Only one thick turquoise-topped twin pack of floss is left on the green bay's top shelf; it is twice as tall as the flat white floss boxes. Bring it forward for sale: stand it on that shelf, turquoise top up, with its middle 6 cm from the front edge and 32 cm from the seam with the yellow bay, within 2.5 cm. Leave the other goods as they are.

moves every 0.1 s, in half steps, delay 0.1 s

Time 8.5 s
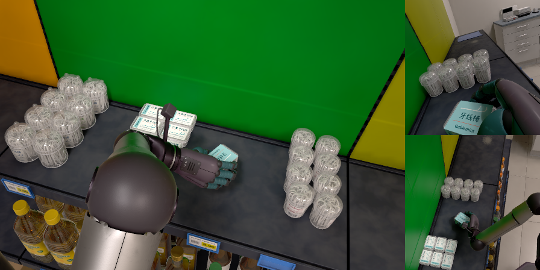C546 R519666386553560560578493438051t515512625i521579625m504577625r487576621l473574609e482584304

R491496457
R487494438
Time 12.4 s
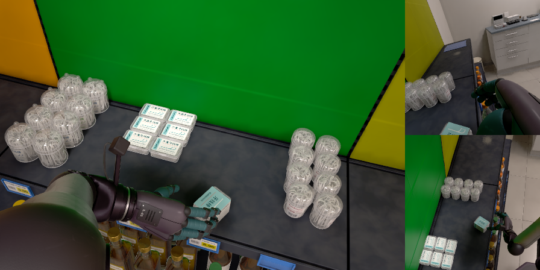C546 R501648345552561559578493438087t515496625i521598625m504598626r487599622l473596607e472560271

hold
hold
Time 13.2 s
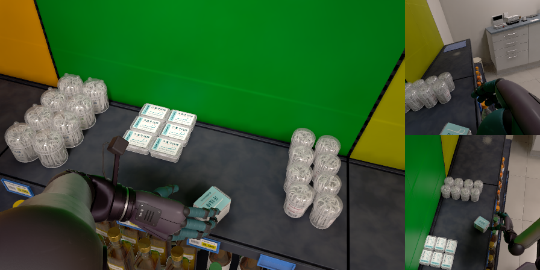C546 R501648345552561559578493438087t515496625i521598625m504598626r487599622l473596607e472560271

done
